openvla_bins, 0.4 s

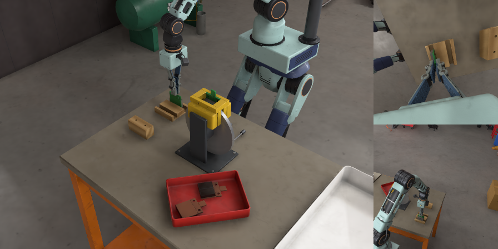R -46 -139 1668, 2 77 64, -67 48 -56, 4. Camera 1839, -2 -78 -63

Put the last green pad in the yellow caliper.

128 119 120 128 128 128 0
